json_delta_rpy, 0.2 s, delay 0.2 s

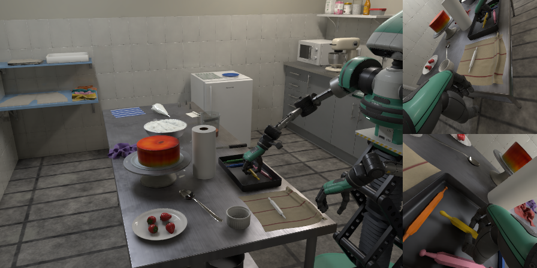R 540 -232 851, 0 -1 -100, 100 -3 0, 4, tips 18 33 106, 19 59 107, 6 44 64, -10 42 58, -22 41 52. L 468 256 938, 1 0 -100, -60 80 0, 30, tips 15 -24 124, 21 -69 125, 4 -69 125, -13 -70 122, -27 -72 109. Base. Camera 1200 1124 1594, -28 -90 -34, -95 30 -1

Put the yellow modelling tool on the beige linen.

{"right": {"position": {"x": 0.1, "y": 9.7, "z": 11.8}, "grip": 0.01}}
